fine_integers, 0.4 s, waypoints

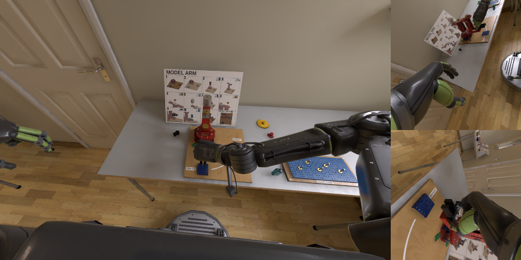R 381 -4 901, 60 -1 -80, 1 100 0, 17, tips 14 25 124, 15 69 125, 6 45 62, -10 43 56, -22 42 51. L 228 468 1080, 0 -1 -100, -76 65 0, 61, tips 15 -9 125, 24 -85 125, 7 -84 125, -10 -40 66, -22 -40 59. Base. Head 5 50. Camera 97 9 1394, 63 5 -77, 8 -100 0
38141,-409,90091,171,25005,-24,1673,1397,2529,12380,1456,6854,12482,631,4549,6246,-1023,4350,5623,-2210,4217,5115,22798,46824,108000,13037,-28509,48,6080,1532,-867,12454,2359,-8451,12517,652,-8442,12492,-980,-4003,6575,-2177,-3950,5929,0,0,0,835,8799

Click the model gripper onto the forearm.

38190,-423,90484,139,25006,-34,164,1815,6262,10806,2187,3172,10799,633,4552,6238,-1034,4375,5610,-2172,4221,5118,22818,46804,108000,13039,-28513,37,6084,1538,-874,12455,2356,-8455,12515,651,-8446,12488,-986,-4012,6523,-2135,-3947,5864,-2,-14,-5,809,8802
